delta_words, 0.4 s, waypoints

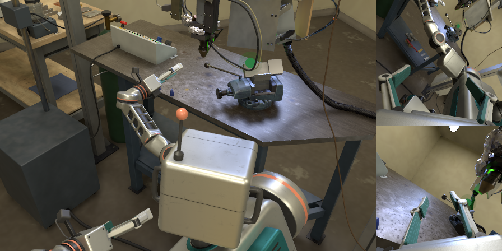R -45 759 1341, 70 -13 70, 40 -74 -54, 62. L -143 780 583, 54 36 76, 74 -63 -23, 144. Camera 889, 1 62 78, 100 -1 0

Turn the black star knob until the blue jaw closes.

R right 92 down 39 near 71 tipnear 25 cw 18 tipright 1 L right 0
